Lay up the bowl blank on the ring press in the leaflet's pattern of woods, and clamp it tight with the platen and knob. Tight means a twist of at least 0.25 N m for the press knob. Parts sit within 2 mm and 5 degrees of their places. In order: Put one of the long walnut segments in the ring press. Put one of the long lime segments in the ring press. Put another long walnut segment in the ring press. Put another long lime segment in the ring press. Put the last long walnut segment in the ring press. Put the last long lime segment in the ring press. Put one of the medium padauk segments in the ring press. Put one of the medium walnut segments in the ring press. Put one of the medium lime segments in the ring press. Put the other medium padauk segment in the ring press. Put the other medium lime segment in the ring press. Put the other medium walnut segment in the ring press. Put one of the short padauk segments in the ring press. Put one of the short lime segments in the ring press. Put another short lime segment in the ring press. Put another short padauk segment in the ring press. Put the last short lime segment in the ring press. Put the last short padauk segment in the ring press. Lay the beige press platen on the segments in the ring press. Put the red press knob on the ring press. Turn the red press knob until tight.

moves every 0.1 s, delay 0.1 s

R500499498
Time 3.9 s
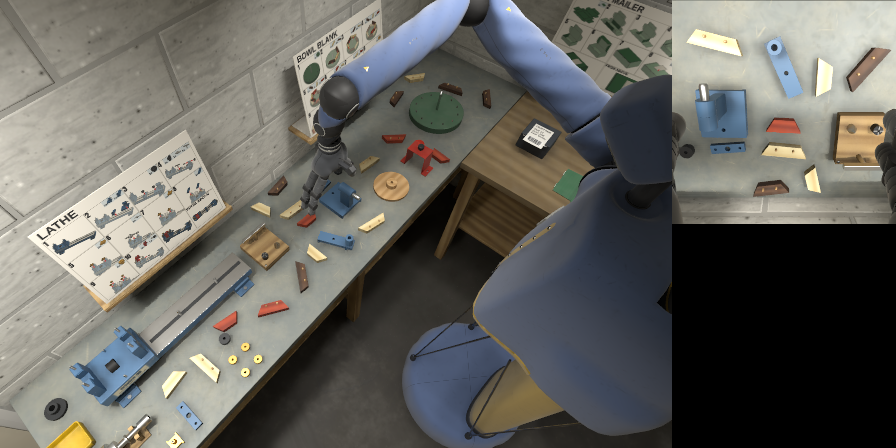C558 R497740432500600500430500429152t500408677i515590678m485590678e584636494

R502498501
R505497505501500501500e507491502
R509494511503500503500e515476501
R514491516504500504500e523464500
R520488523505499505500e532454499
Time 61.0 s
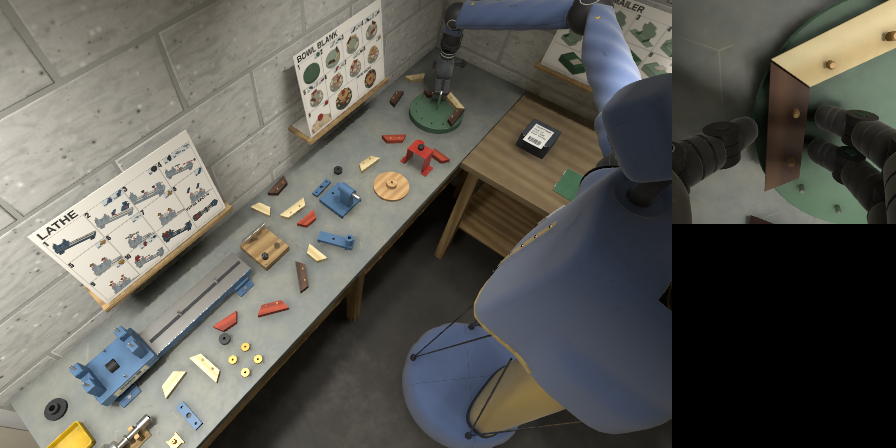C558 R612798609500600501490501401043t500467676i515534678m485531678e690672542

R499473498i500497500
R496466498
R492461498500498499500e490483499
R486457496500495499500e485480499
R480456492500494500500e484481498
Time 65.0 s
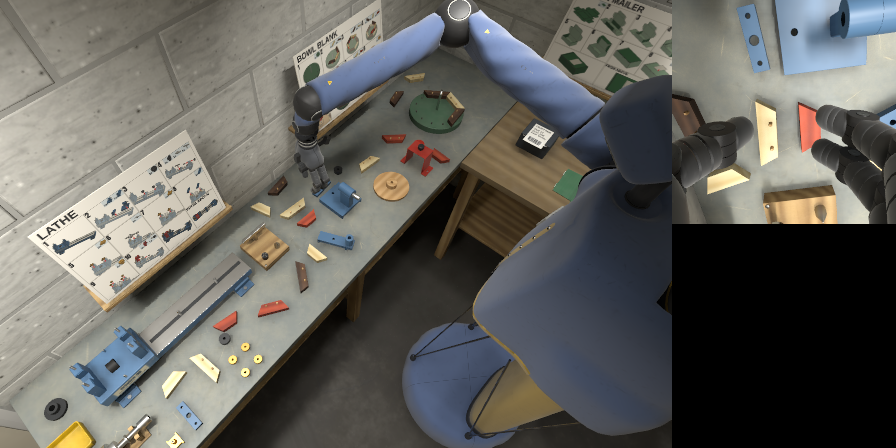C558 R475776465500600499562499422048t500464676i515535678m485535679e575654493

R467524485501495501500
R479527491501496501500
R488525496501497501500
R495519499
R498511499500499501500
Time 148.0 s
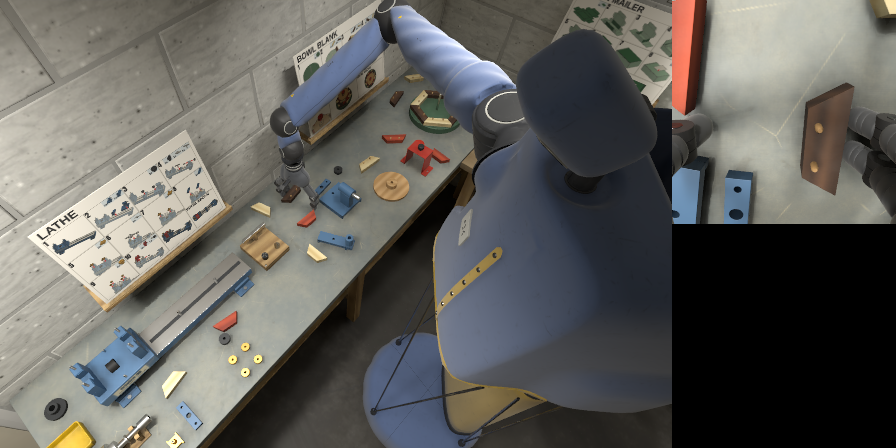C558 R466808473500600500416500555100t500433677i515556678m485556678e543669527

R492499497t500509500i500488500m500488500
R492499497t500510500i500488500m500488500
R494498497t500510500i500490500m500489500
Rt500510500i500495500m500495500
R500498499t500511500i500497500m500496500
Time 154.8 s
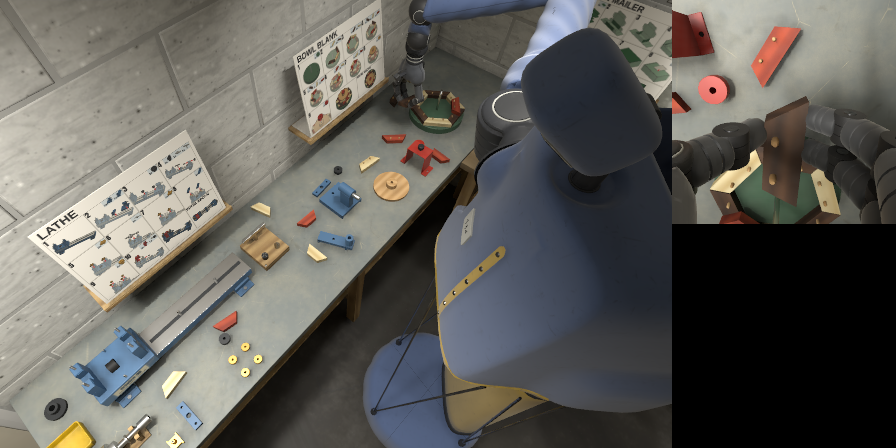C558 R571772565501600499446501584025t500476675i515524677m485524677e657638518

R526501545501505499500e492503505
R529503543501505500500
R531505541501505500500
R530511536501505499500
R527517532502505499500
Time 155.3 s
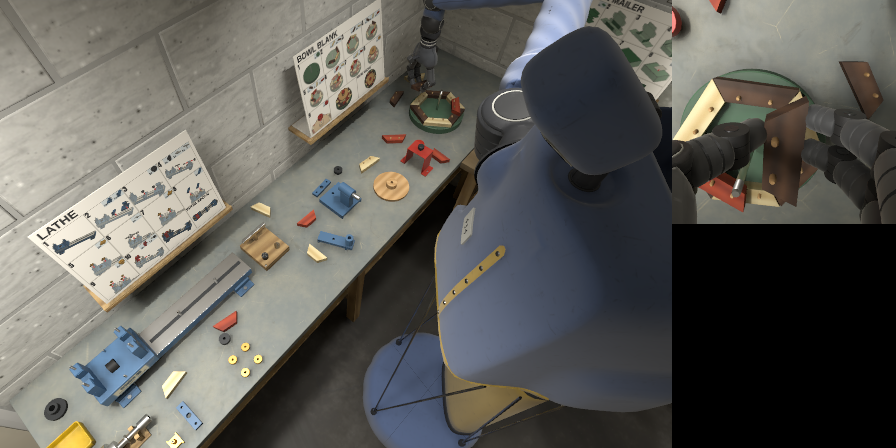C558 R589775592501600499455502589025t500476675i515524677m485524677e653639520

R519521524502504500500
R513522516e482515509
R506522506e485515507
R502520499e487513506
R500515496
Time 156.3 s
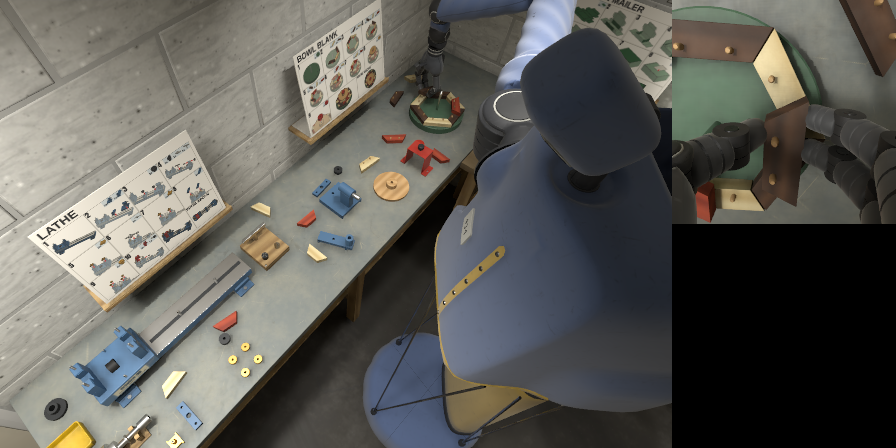C558 R597791602501600500459500591025t500476675i515524677m485524677e647645523

hold
hold
R498499498
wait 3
R500500499
R500502499500501500500
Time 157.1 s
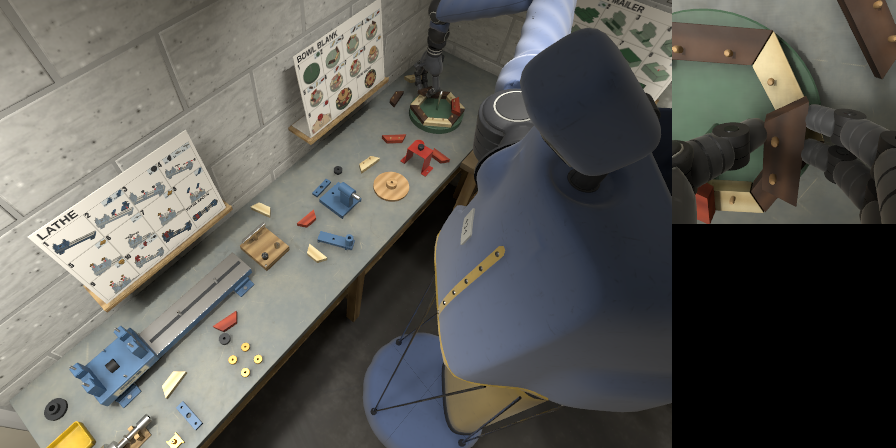C558 R597792602501600500459500591025t500476675i515524677m485524677e647645523

R500503499
R500503498
R500503498
R500502498
R501502499
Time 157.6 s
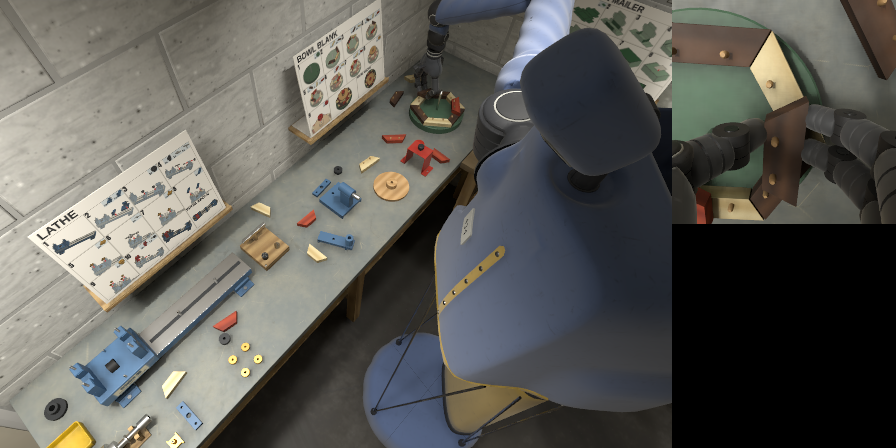C558 R597794602501600500460500592025t500476675i515524677m485524677e646646524

R501502499
R500503498
R500502498
R500502499
R500502498
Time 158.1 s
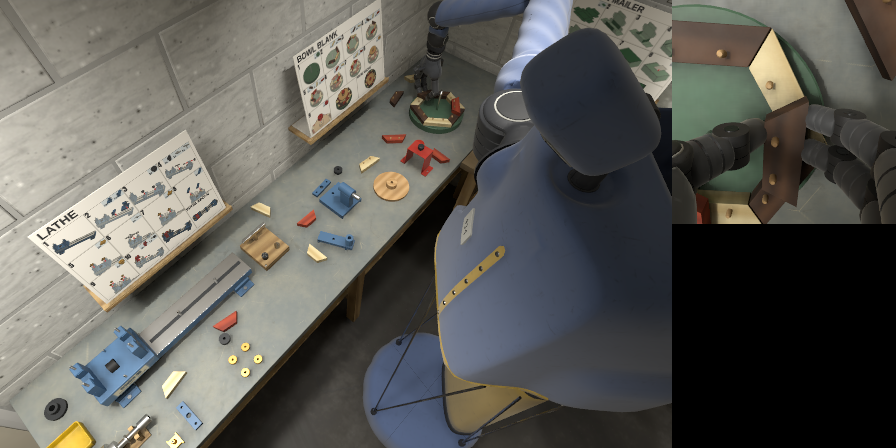C558 R597796602501600500460500592025t500476675i515524677m485524677e645646524

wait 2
Rt500520493i500483495m500483495
Rt500507498i500494499m500494499
Rt500499500i500501500m500501500
Rt500498500i500502500m500502500
Rt500497500i500503500m500503500
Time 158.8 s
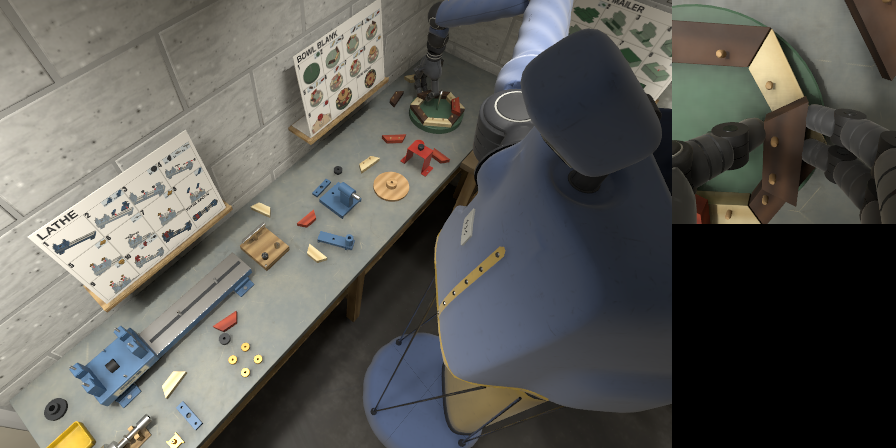C558 R597796602501600500460500592028t500474675i515525677m485525677e645647524

Rt500497499i500504500m500504500
Rt500498500i500505501
Rt500499500i500505501m500505501
Ri500505501
Ri500505501m500504501
Rm500504501
Ri500504502
Ri500504502
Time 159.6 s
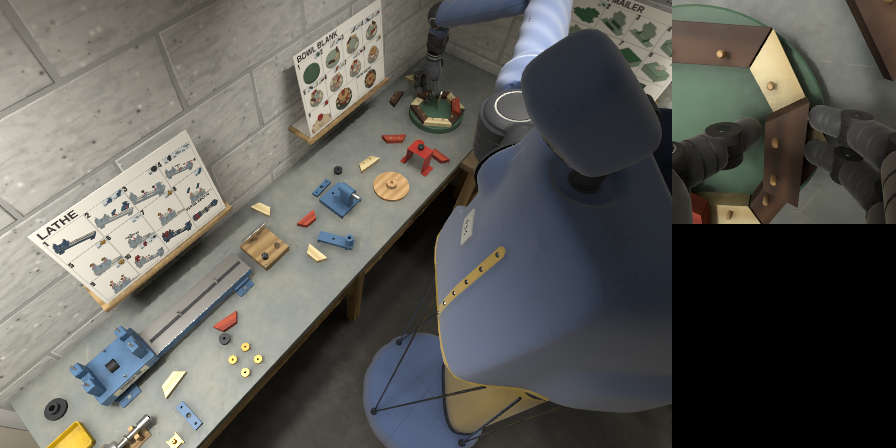C558 R597797602501600500460500592035t500471675i515529676m485528676e645647524

R499499499m500504502
R500496499
R500490499i500502501
R500482499t500499500i500499499m500501500
R500476500t500498501i500499500
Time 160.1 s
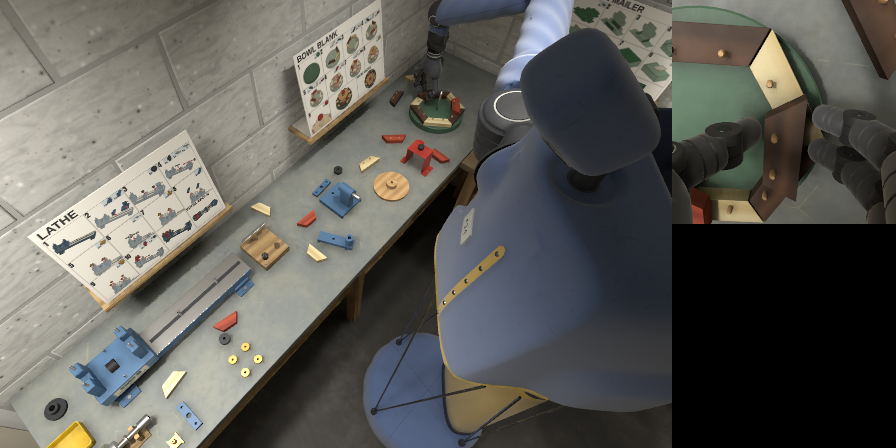C558 R597793602501600500460500592039t500470675i515532678m485532678e647645524

R499473502t500497501
R498473506i500501500
R497474518499502500500t500498501e486502507
R497476529499504500500i500501500
R497484540500506500500
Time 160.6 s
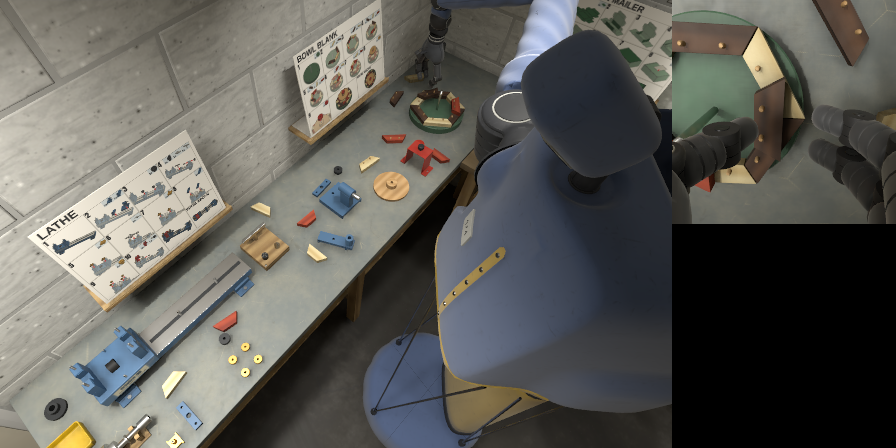C558 R596780608500600500462500592042t500467676i515532678m485532678e647642523

R498494546500507500500t500498500i500502500m500502500
R500504547500506500500
R502511545501505499500t500497500i500503500m500503500
R503515537502505499500
R503515529502504500500t500498500m500502500
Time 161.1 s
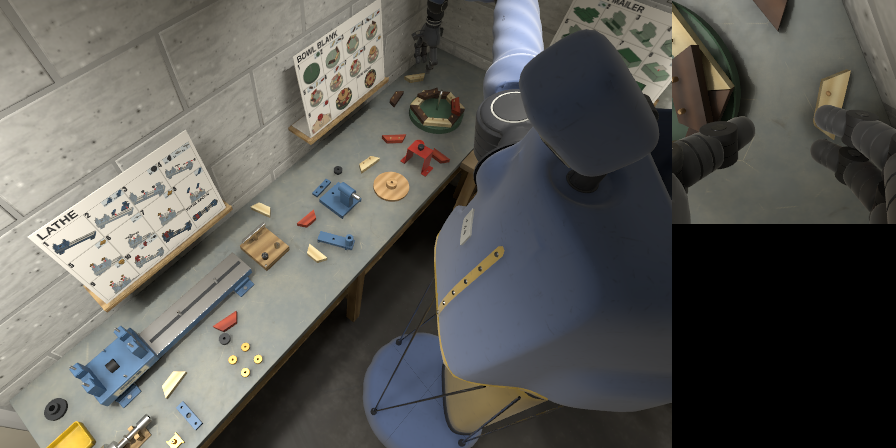C558 R597782633500600498472502596047t500464677i515534678m485534678e623648532

R503514524502503500500t500498500i500502500m500502500
R503511519502502499500
R503510513502502499500t500498500i500502500
R503508508t500499500m500501500
R503505502
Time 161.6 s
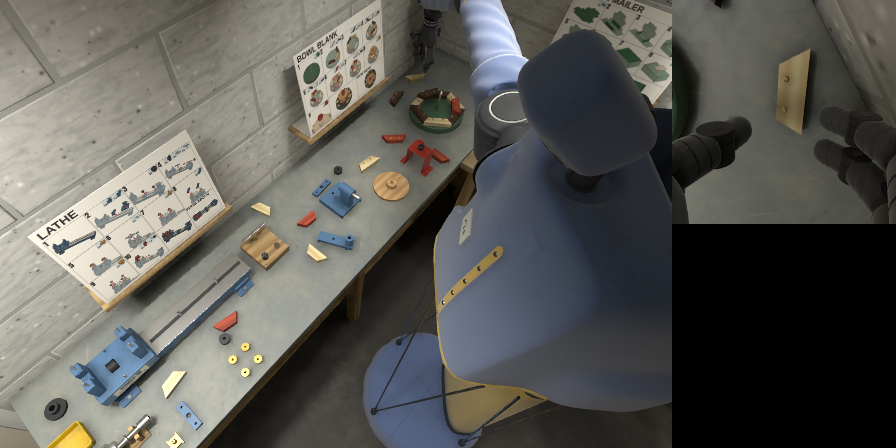C558 R598791646500600499478501597052t500462677i515537678m485536678e598658536

R502501497
hold
hold
hold
R500498494i500499500
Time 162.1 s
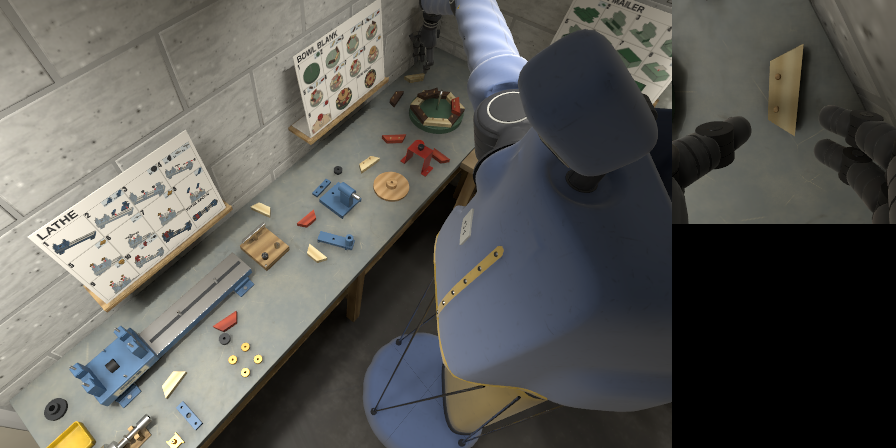C558 R598793647500600500478501597052t500462677i515537678m485537678e597658536

R501501494t500501500i500500501
R500502493t500504499i500498500m500498500
R500502493t500501500i500499500m500500501
R500501493m500499500
R500500492
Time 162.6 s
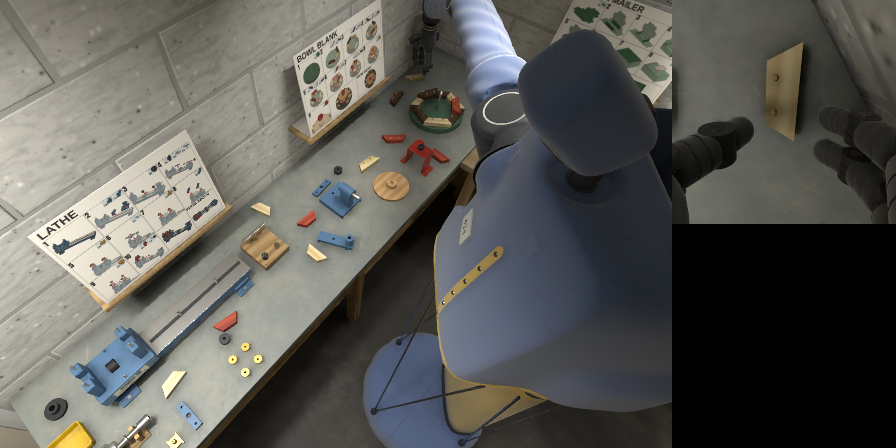C558 R598797648501600499478501597050t500464676i515536678m485536678e595660536

R499501491500500501500
R499501490i500499500m500499500
R500502490
R499502491
R498502491
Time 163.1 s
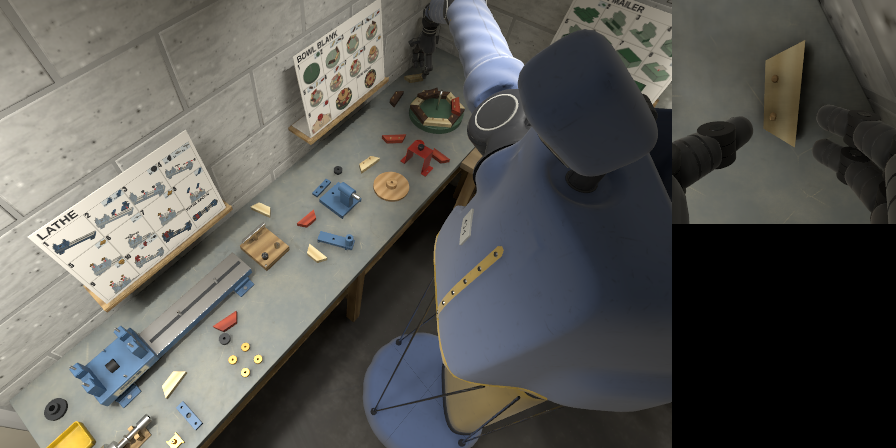C558 R599801648500600499478501597049t500463677i515535678m485535678e594665535

R498503491
R497503492
R498505492
R498505492t500501500
R499504493501500500500
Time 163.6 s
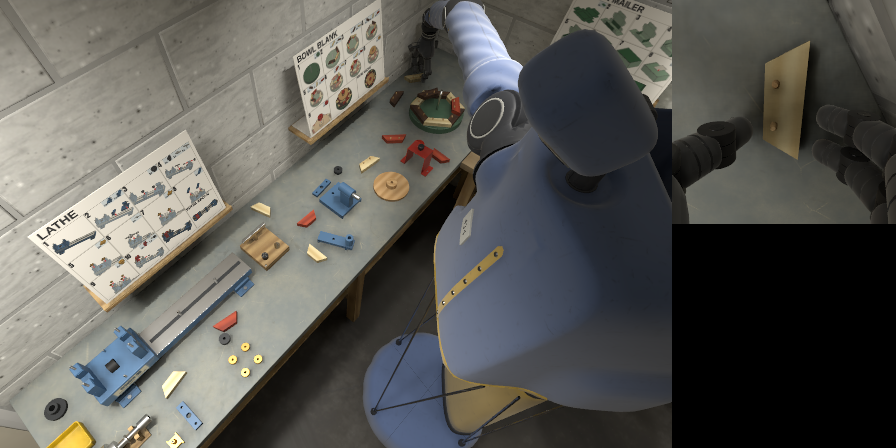C558 R599806647500600499478501597049t500463677i515535678m485535678e594670535

R498500494
hold
R497495494
Rt500503500i500497500m500498500
Rt500511500i500489500m500489500
Rt500512500i500488500m500488500
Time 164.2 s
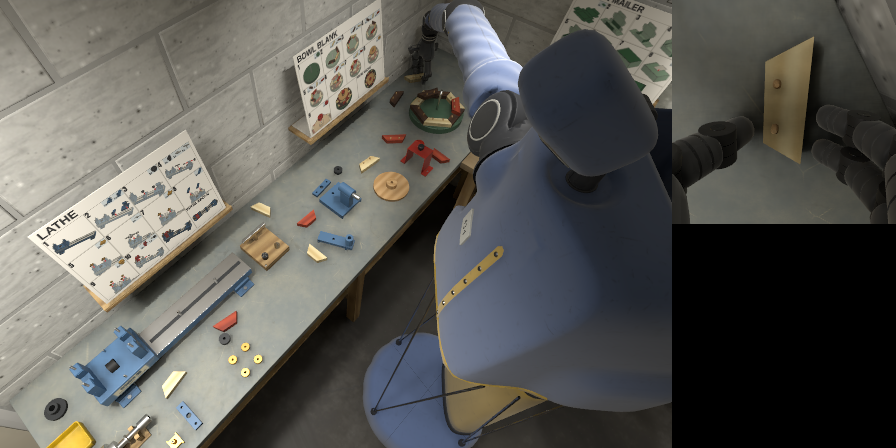C558 R599808647500600500478500598045t500466677i515534678m485534678e594673534

Rt500502500i500499500m500499500
Rt500510497i500492498m500492498
Rt500520492i500485495m500485495
Rt500529488i500477492m500477492
Rt500528488i500477492m500477492
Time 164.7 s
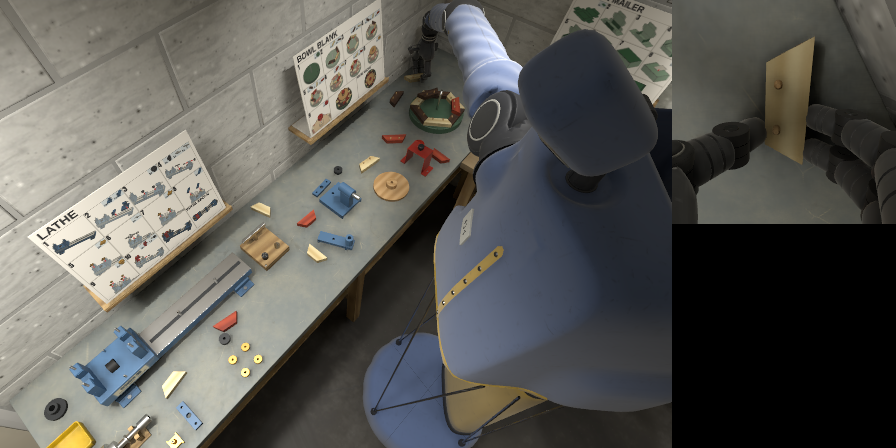C558 R599808647500600500478500598026t500476676i515525678m485525678e594673534

Rt500527488
Rt500526489i500478492m500478492
Rt500525489
hold
Rt500524490i500479493m500479493
R496493493i500480493m500480493
R496488493
R498482492
R499479490
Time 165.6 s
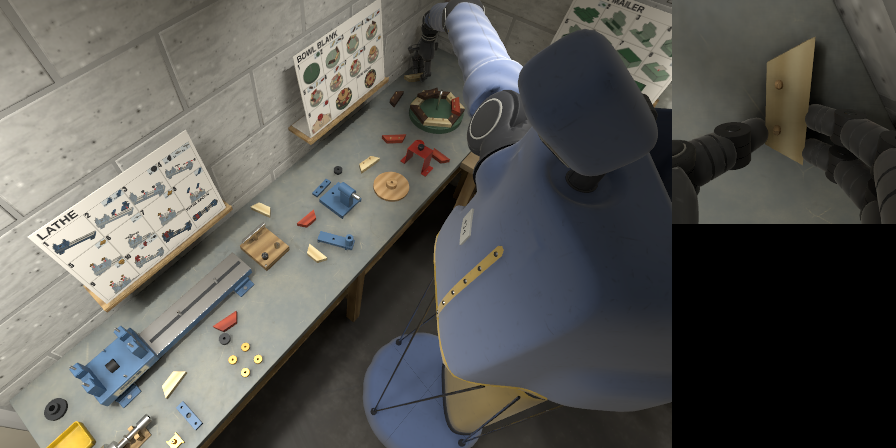C558 R599806647500600500478500597026t500477676i515525678m485525678e594668535

R500478489
R504475487501501500500
R512471482501502500500
R523467475500504499500e528462500
R536465467500507499500
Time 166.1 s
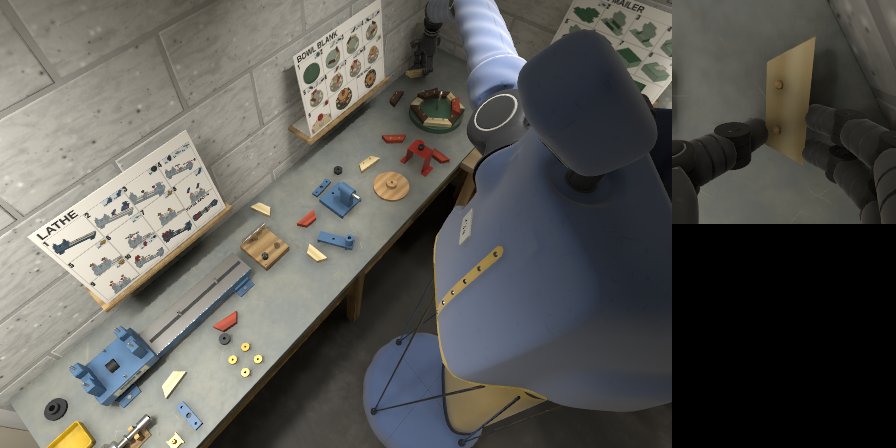C558 R601798644499600501479499598025t500477676i515525678m485525678e604652535

R540470467500510499500e528457495
R532483467499514500500
R526487468499519500500
R518490472499520500500
R511493475499519500500
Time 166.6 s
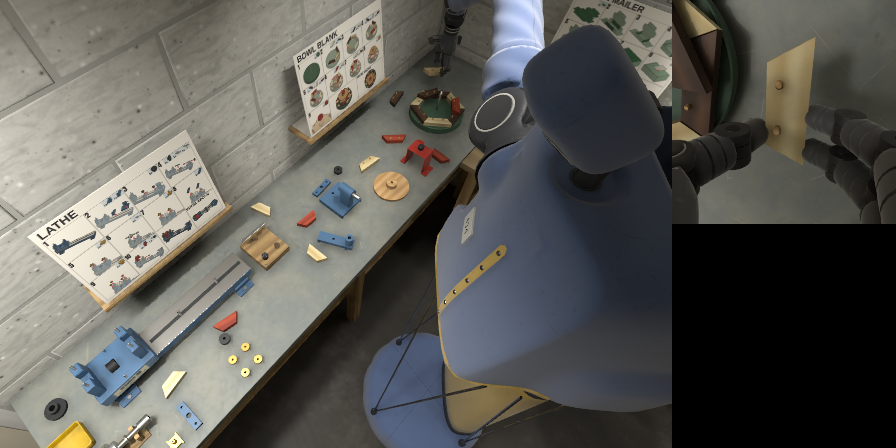C558 R617787629501600502500498600025t500477676i515525678m485525678e619631532

R510493475500519500500
R510493475500518501500
R507494478499514501500
R506495480499511500500
R504497481500510500500e514506496
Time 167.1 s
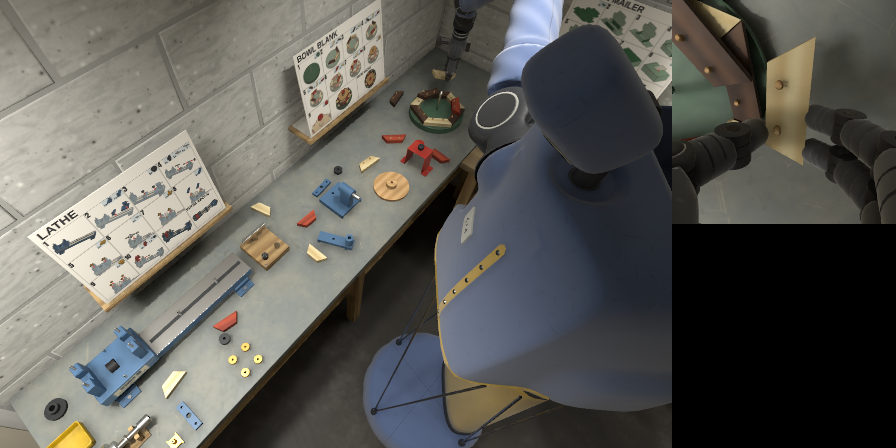C558 R622784616500600502535498594025t500477676i515525678m485525678e633621526

R504497482500510500500e523512493
R503497481499509500500e527516492
R502497481500509500500e527518492
R502498481500509500500t500523491e527521491
R501498481499508500500e527525490
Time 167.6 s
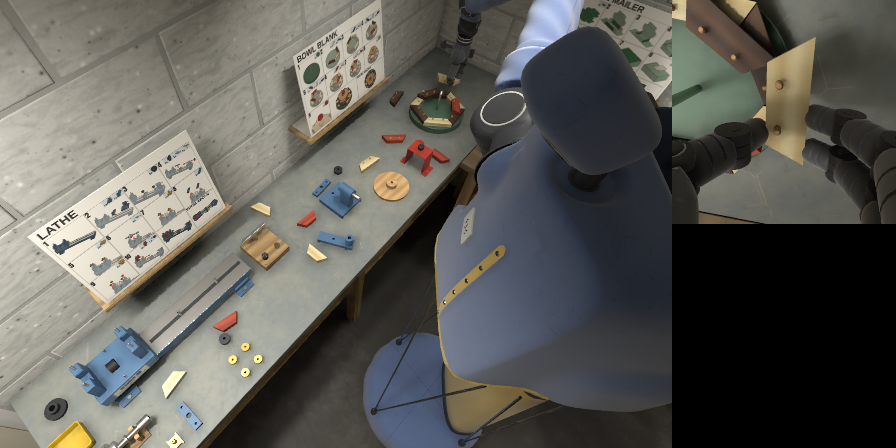C558 R624783607501600502550498587025t500477676i515525678m485525678e648624521

R499497481499507500500e526527490
R498500482500507500500e523529491
R498508488e511527497
R498515494e496523505
R498516498e491519507
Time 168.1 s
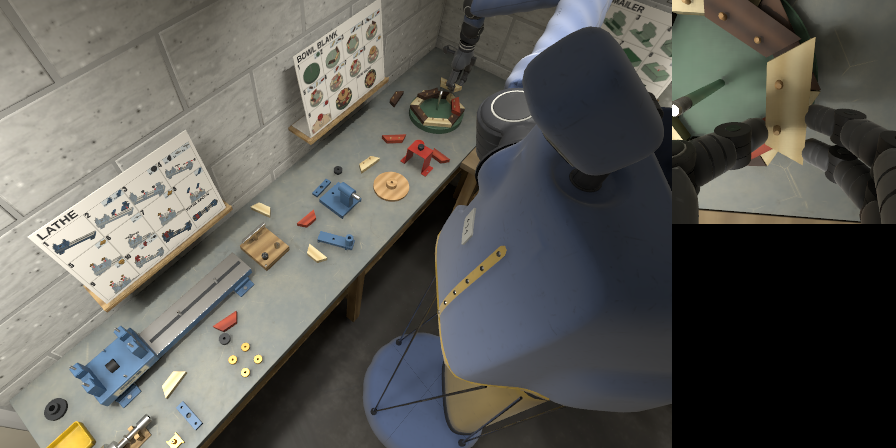C558 R624784599500600503560498580025t500477676i515524678m485525678e665635513

R498511499e492518506
R499505499e493514505
R500499498
hold
Rt500522491i500481493m500481493
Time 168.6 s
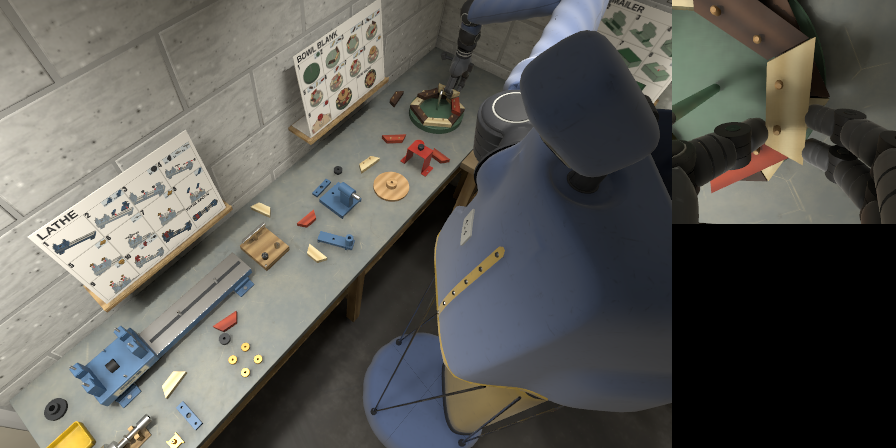C558 R624790598501600502560498580025t500477676i515524678m485525678e665641514

R499499499
R500500500e493509505
R501502500499500500500e495516504
R500503500e496517504
R499504499e496516504
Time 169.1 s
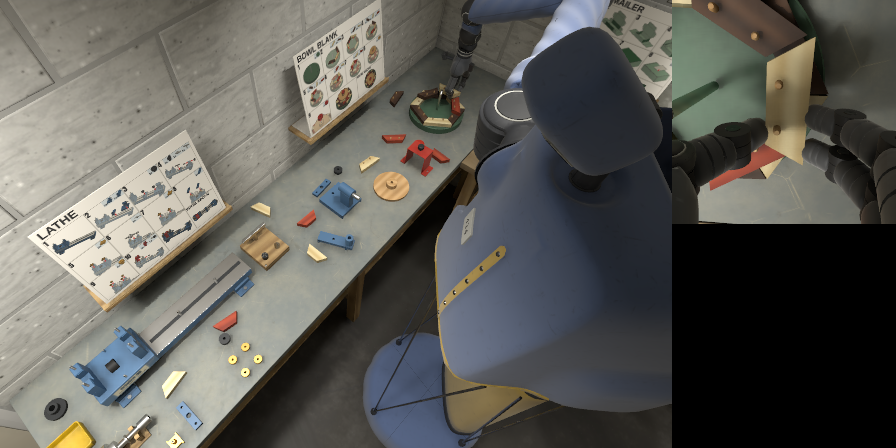C558 R624791599500600501560499580025t500476676i515524678m485525678e665645514

R499504498
R499504497
R498503498
R498502499
R499502499
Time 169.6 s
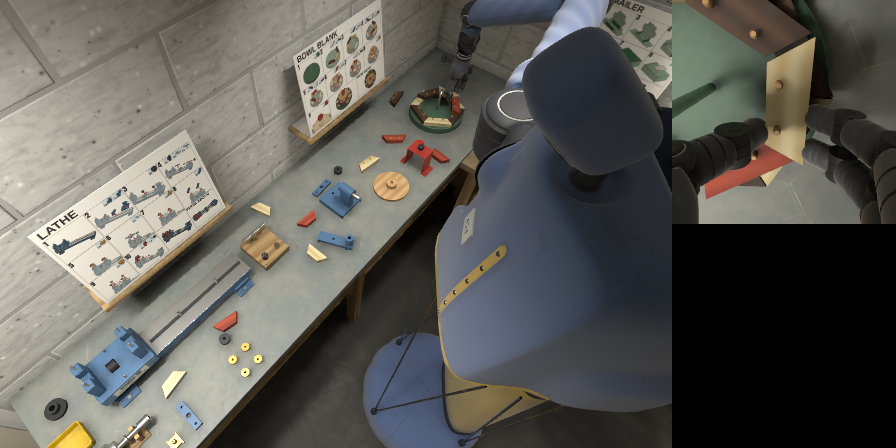C558 R624794598501600501560499580025t500476676i515524678m485525678e665647514

R500502498
R500502498
R499502498
R499503498
R499502499
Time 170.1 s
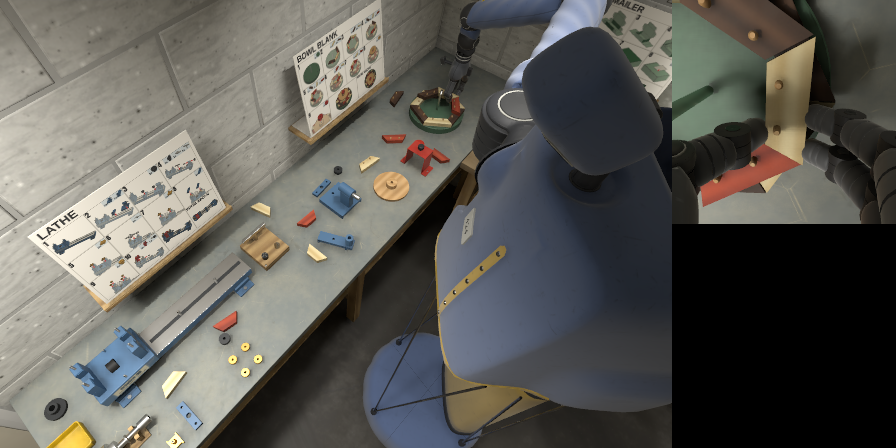C558 R624796598501600501560499580025t500476676i515524677m485525677e665648514

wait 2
R500500499t500523490i500480493m500480493
Rt500518493i500485495m500485495
Rt500506498i500495499m500495499
Rt500499500i500501500m500501500
Rt500498500i500502500m500502500
R499499498t500497500i500503500m500503500
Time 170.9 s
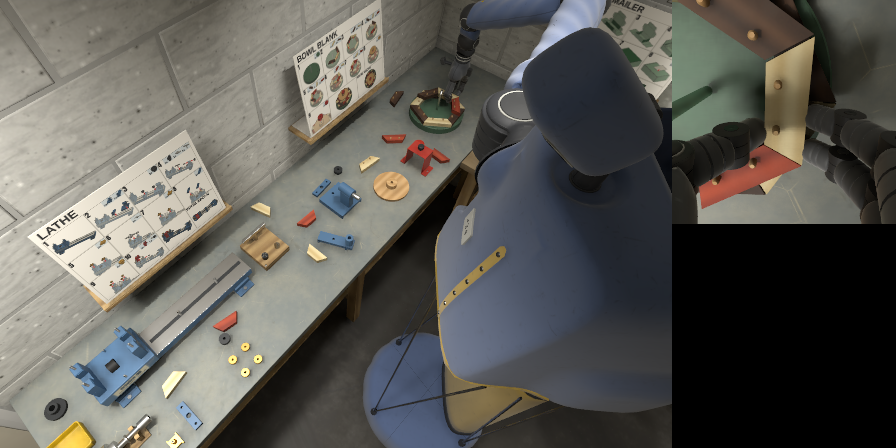C558 R624796599501600501560499580028t500475676i515525678m485525678e665648514

Rt500497500i500504500m500504500
Rt500494500i500506500m500506500
Rm500504500
hold
hold
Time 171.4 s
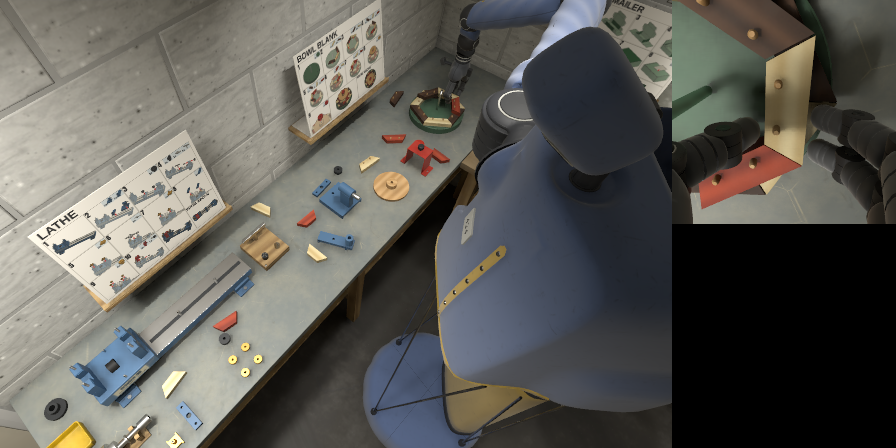C558 R624796598501600501560499580041t500468676i515532678m485532678e665648514

R499499499
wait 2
R500493499i500500501
R500487499
R500481499
R500476499
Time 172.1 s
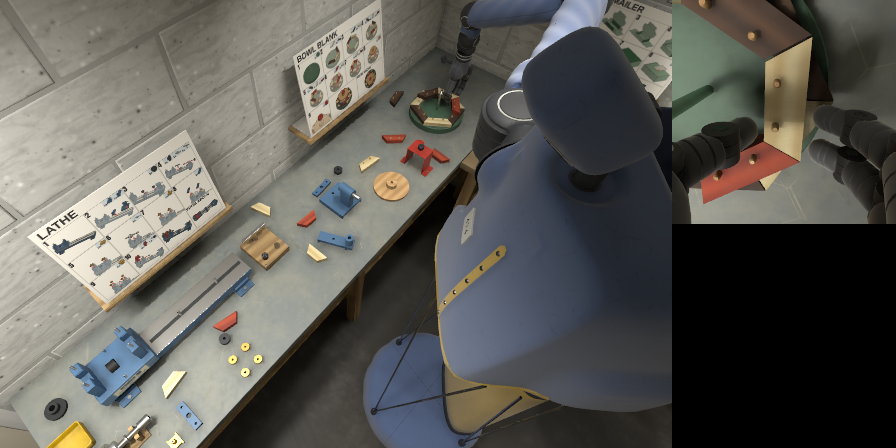C558 R624793599501600501560499580043t500467676i515533678m485532678e666645513

R499473500
R497471500
R490467501500497500500
R484467501500493500500t500499501
R470475496499490500500
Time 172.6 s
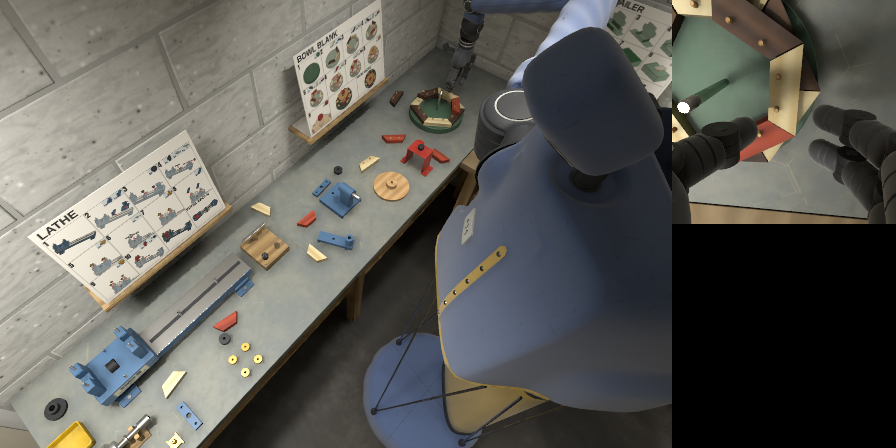C558 R622777599500600502557498582043t500467676i515532678m485532678e668637511

R458484489499487500500t500499500i500501499m500501500
R453493481499487500500t500499500i500501500
R454498475499489500500t500498500i500502500m500502501e485504510
R456500471500490500500e486506509
R457499469500490500500t500498500m500502500e487504508
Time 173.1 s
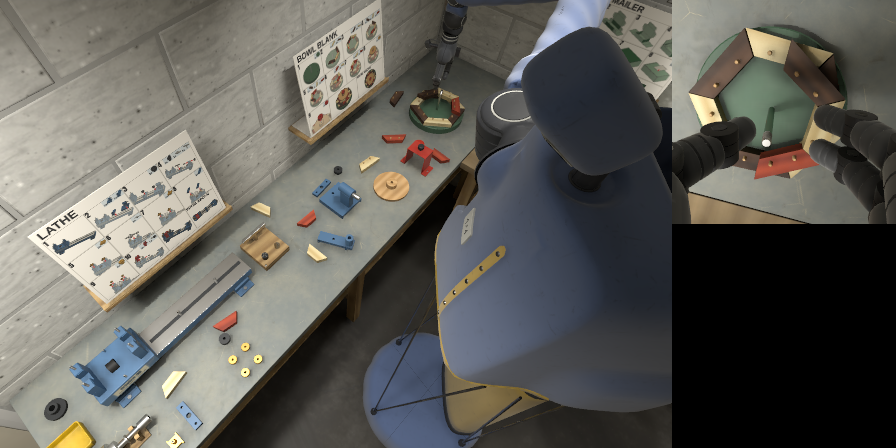C558 R600772591500600501538499592046t500465677i515534678m485533678e663635514

R459502465499490500500i500501500e486504509
R459505464499489500500i500501500m500502500e485505510
R461511465499489500500i500501500m500501500e483507511
R463516466499490500500t500499500i500502500m500501500
R464519466499489500500m500501500
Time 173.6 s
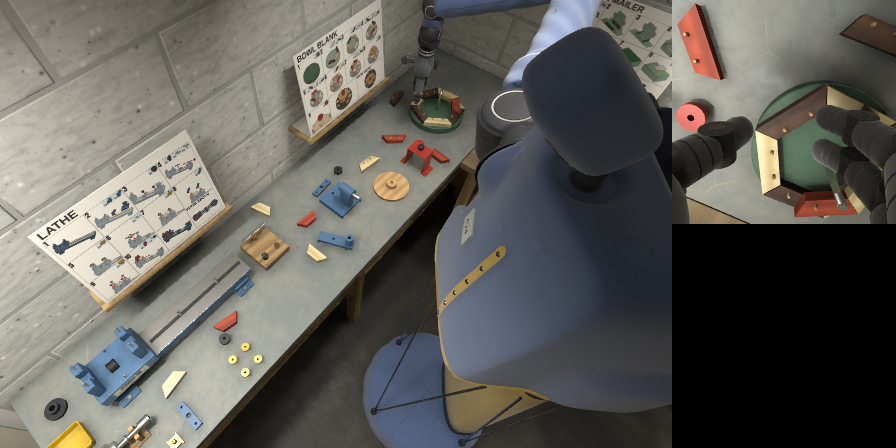C558 R578776572501600501519499598049t500463677i515535678m485535678e656637519

R466520467499489501500t500499500
R469520469499490501500t500499500m500501500
R474519471499491500500e479511511
R479517476500492500500
R485514481500494501500i500501500m500501500
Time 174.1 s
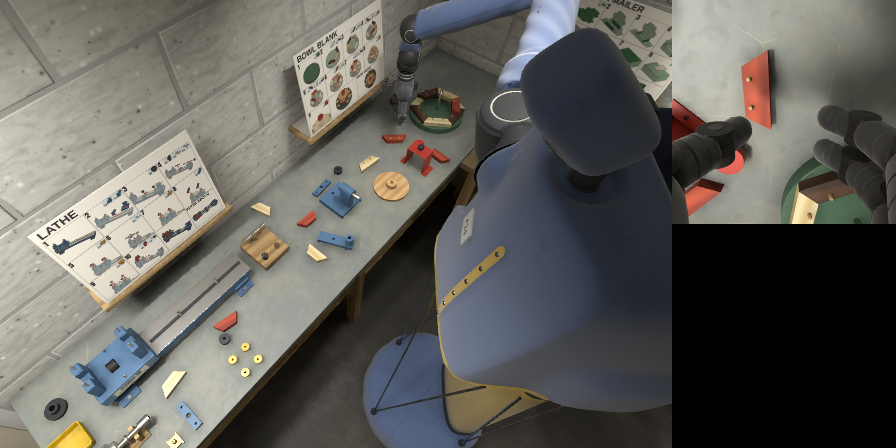C558 R563786557501600500502500600051t500462677i515536678m485536678e647640523

R489509486500496501500
R494505491500498500500
R497502495
hold
hold
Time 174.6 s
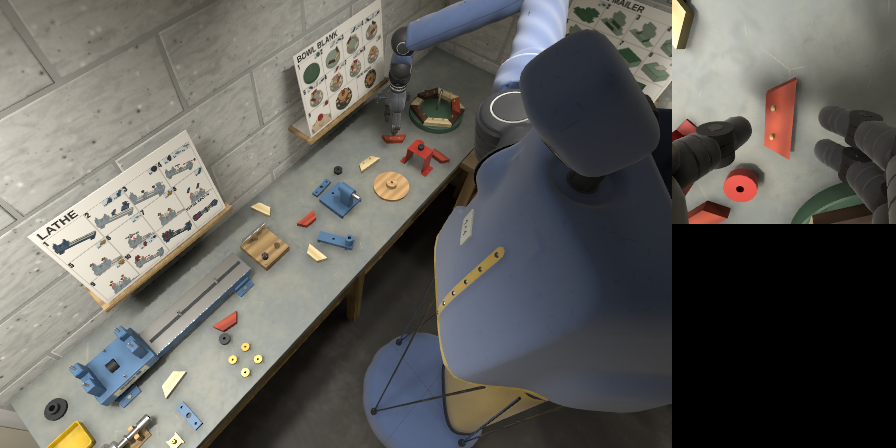C558 R557792551501600500495500600052t500462677i515537678m485537678e642642526

R501498499500499501500
hold
R501498499500500500500
R500499498
R499503498
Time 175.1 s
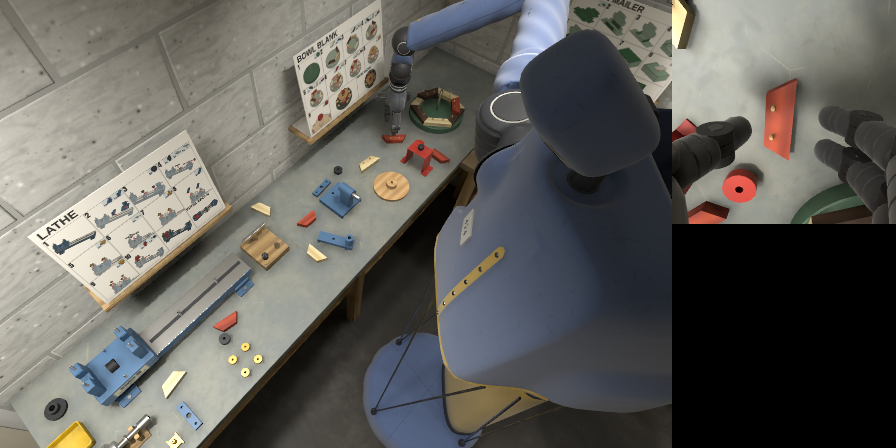C558 R557792551500600500494500600052t500462677i515537678m485537678e642641525

R499507498t500501500i500499500m500499500
R498513498
R498518497500501500500
R498519497t500504499i500497499m500497499
R499517498t500501500i500499500m500499500
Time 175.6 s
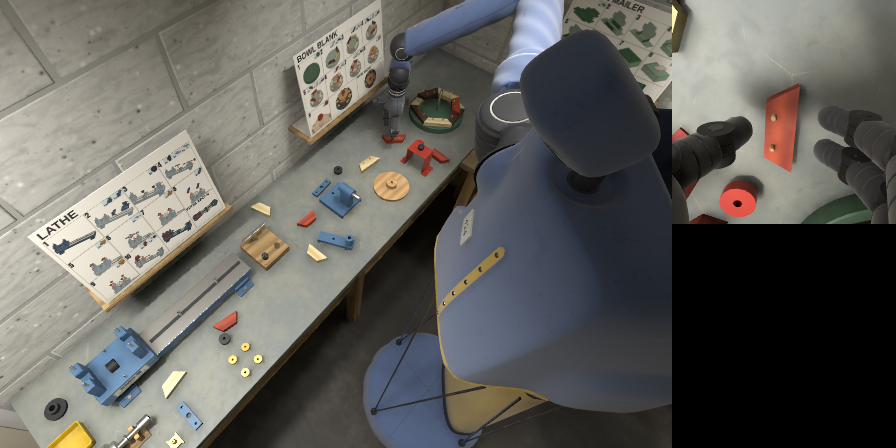C558 R556798550501600500495500600051t500463677i515536678m485536678e638643527

R500514499
R500512499t500500501e489507504
R501510498t500499500i500499500m500499500e492507503
R501507498
R501503499
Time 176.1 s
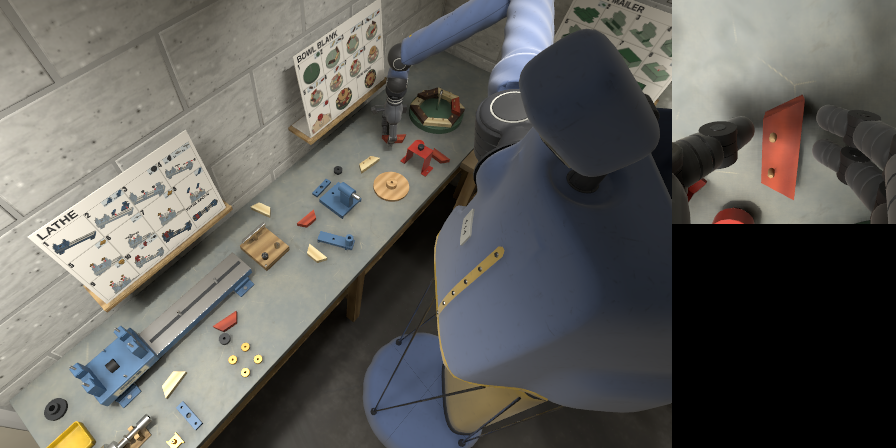C558 R556807550501600500495500600048t500464677i515535678m485535678e633645529

hold
Rt500501500
Rt500509500i500492500m500492500
Rt500512500i500488500m500488500
Rt500508500i500493500m500493500
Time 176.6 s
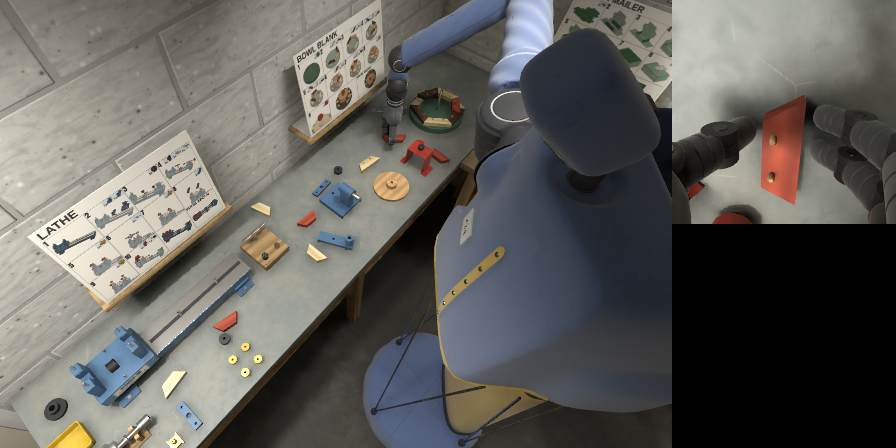C558 R556808550500600500495500600040t500468677i515531678m485531678e632645529

Rt500508498i500494499m500494499
Rt500517494i500486496m500487496
Rt500527488i500478492m500479492
Rt500527488i500478492m500478492
Ri500478492
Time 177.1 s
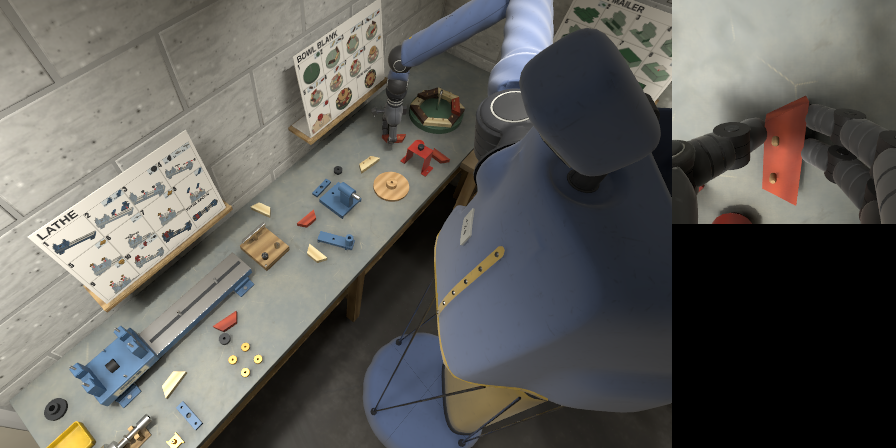C558 R556808550500600500495500600026t500476676i515524678m485524678e632645529

Rt500525489
Rt500525490
Ri500479492m500479493
Rt500524490m500480493
hold
Ri500480493
R501498499
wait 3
R501494499t500523491m500481493
R501488499
R500480499
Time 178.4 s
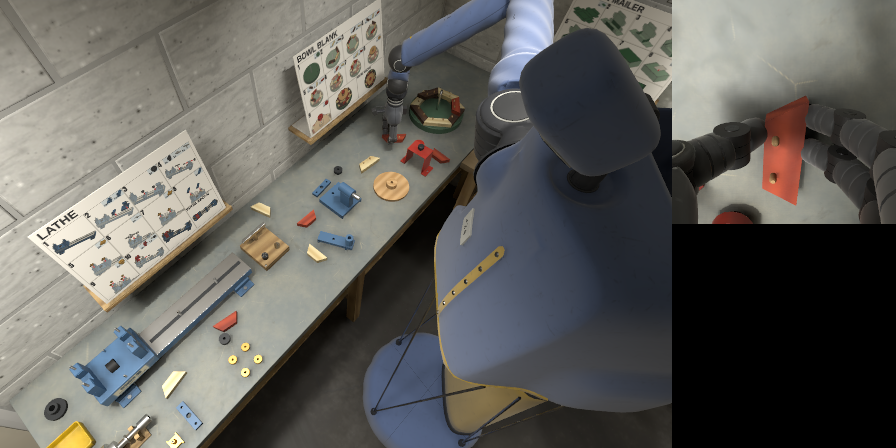C558 R556807550500600500495500600026t500476676i515524678m485524678e633645529

R500474499500499500500
R505475503500495500500
R510479509500491500500
R513484514500487500500
R516488517500483500500e507496497
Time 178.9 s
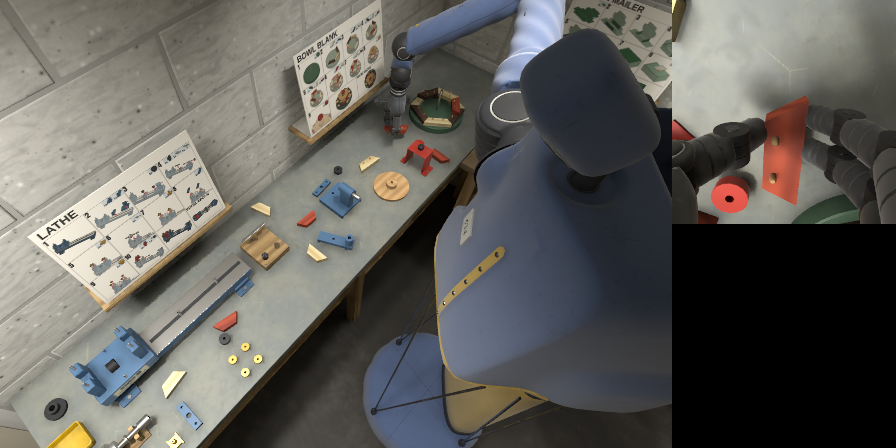C558 R559795553500600500485500599026t500476676i515524678m485524678e642640526

R517490518500482500500e507497497
R517491517500482500500
R518491516500482500500
R516491516501482500500
R515491514501482500500
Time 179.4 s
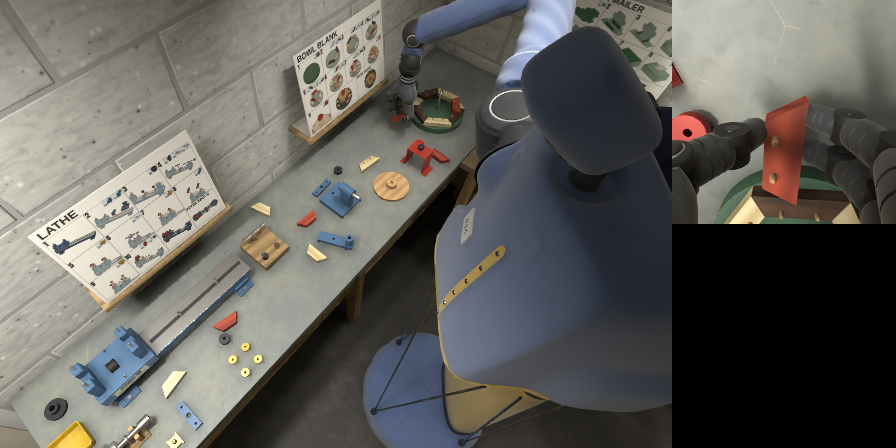C558 R568790563500600500452500588026t500476676i515524678m485524678e646636523

R515490514501482500500
R514490513500482500500
R515491512500481500500e500496499
R513492512501481500500
R513492513501482500500
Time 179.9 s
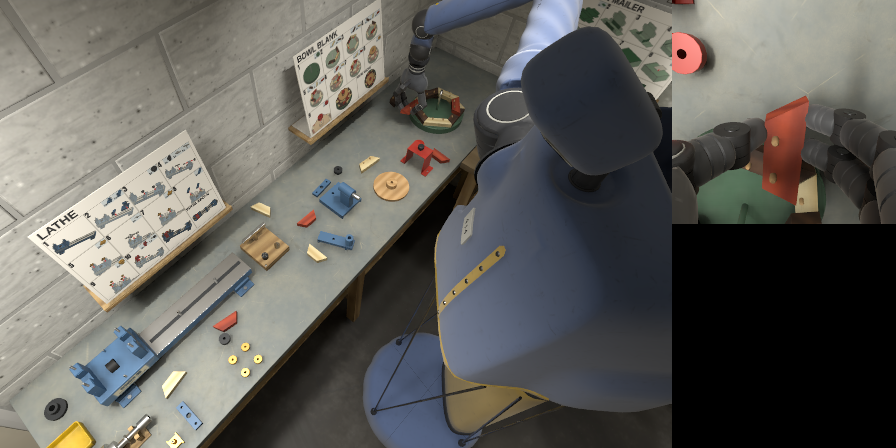C558 R575786570499600500427499569026t500476676i515524678m485524678e648632522

R514493513501482500500
R515494512500482500500
R514495512500482500500
R513496512501482500500
R513496512501483500500
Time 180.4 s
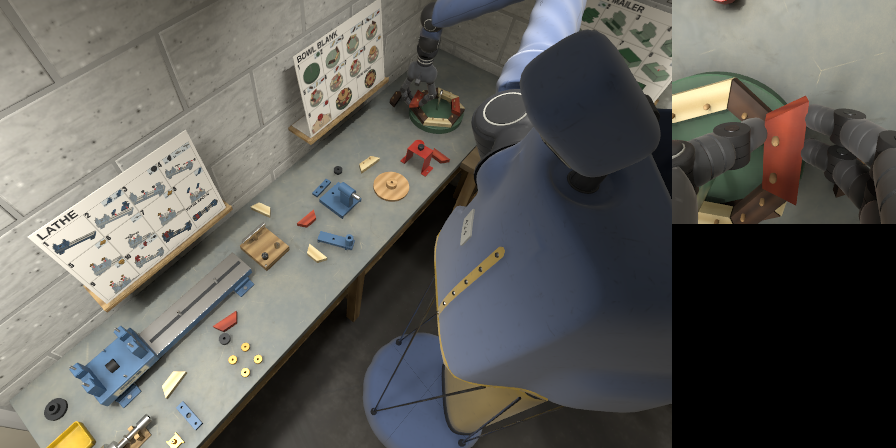C558 R584784579499600500407499536026t500476676i515524678m485524678e648626521

R513496511501484500500e495499502
R511497508501486500500e495501503
R510500506501490500500e494502504
R507508503500495500500e490507506
R503516500500498500500
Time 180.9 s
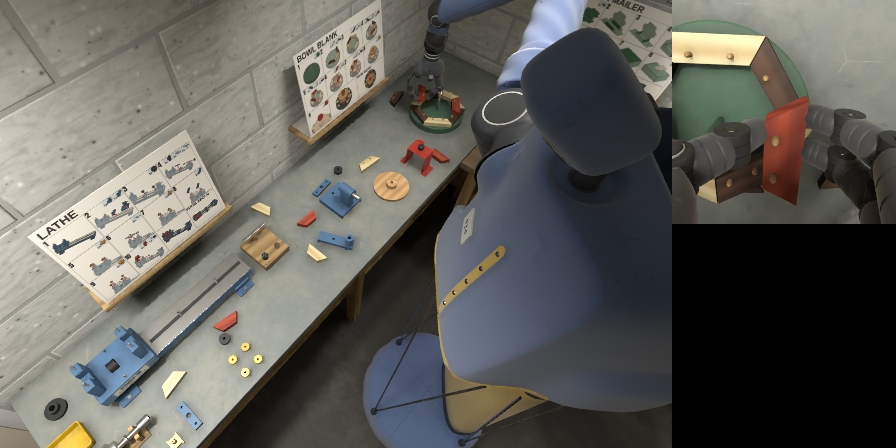C558 R590783584499600501401498512026t500476676i515524678m485524678e648624521

R501515499
R500510499
hold
R500500498
hold
